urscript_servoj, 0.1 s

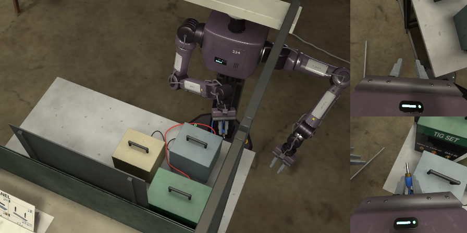R joints 18 5 -55 122 -1 -100 34, 410 86 298, 50 22 -84, 41 -91 0, 17. L joints 93 90 -122 111 -38 -7 80, 431 386 155, 37 -17 -91, -42 -91 0, 35. Torso joints 877. Base. Camera 1442 220 2046, -50 -19 -85, -36 93 0
servoj([0.3152, 0.0890, -0.9526, 2.1242, -0.0125, -1.7366, 0.5882]) # right
rq_move(217) # right
servoj([1.6274, 1.5710, -2.1337, 1.9376, -0.6709, -0.1138, 1.4005]) # left
rq_move(174) # left
set_torso([0.877])
set_base([0.000, 0.000, 0.0000])

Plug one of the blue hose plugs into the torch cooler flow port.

servoj([0.4373, 0.0792, -1.0900, 2.0839, 0.0100, -1.7557, 0.7650]) # right
rq_move(254) # right
set_base([0.000, 0.000, -0.0001])
